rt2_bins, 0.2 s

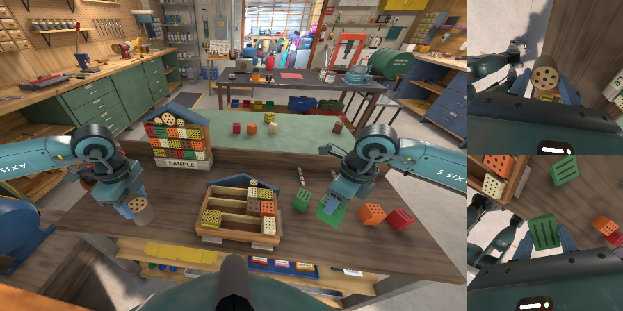R 378 -276 191, 1 0 -100, 65 -76 1, 47. L 377 272 189, 0 0 -100, 100 -8 0, 55. Base. Head 0 40. Camera 115 0 586, 77 0 -64, 0 -100 0

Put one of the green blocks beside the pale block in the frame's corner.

0 128 128 128 128 128 128 168 128 128 128 128 128 128 149 141 142 112 128 128
